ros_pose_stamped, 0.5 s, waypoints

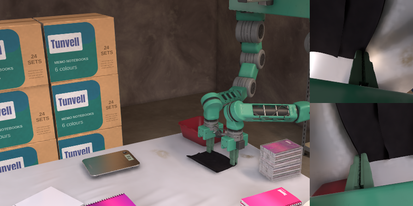R 371 -19 -4, 1 -3 -100, 99 15 1, 2. L 348 134 -5, 1 0 -100, -99 -14 -1, 3. Base. Camera 1252 1371 790, -38 -87 -32, -91 42 -4
right_pose: {position: {x: 0.3709, y: -0.0187, z: -0.0045}, orientation: {x: 0.653, y: 0.757, z: -0.008, w: 0.014}}
right_gripper: {position: 0.0023}
left_pose: {position: {x: 0.3482, y: 0.1336, z: -0.0046}, orientation: {x: -0.756, y: 0.655, z: -0.006, w: 0.004}}
left_gripper: {position: 0.0028}
base: {forward: 0.0000, left: 0.0000, turn_left: 0.000}

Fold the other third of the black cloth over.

right_pose: {position: {x: 0.3717, y: -0.0203, z: 0.0229}, orientation: {x: 0.651, y: 0.757, z: -0.058, w: -0.024}}
right_gripper: {position: 0.0000}
left_pose: {position: {x: 0.3488, y: 0.1355, z: 0.0210}, orientation: {x: -0.754, y: 0.654, z: 0.036, w: -0.046}}
left_gripper: {position: 0.0052}
base: {forward: -0.0001, left: 0.0000, turn_left: 0.000}
